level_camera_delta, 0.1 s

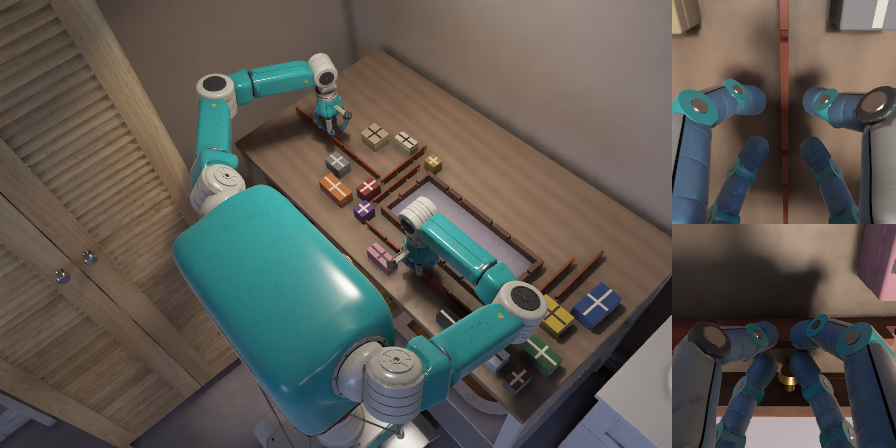R 52 1222 694, 0 100 0, 10 0 99, 15, tips 0 -14 123, 14 0 122, 0 14 124, -15 0 122. L -162 1180 1157, 0 100 0, -10 0 -99, 34, tips 0 24 123, 23 0 123, 0 -23 124, -24 0 123. Base. Camera 1261, -11 82 56, 99 13 0

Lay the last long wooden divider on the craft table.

R501476500500500500521t500490500i510500501m500510500r490500501 L500500500500500500499t500500500i500500500m500500500r500500500
